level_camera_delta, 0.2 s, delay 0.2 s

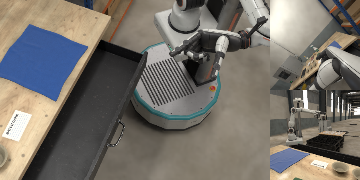R 246 930 638, -61 11 -78, -78 12 62, 97, tips 21 -16 175, 22 143 178, 9 62 113, -15 57 98, -30 53 97. Camera 2239, 5 87 49, 100 -6 0

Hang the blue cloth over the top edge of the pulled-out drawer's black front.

R488507506503500500498t500502501i500502500m500499493r501500496l501501488
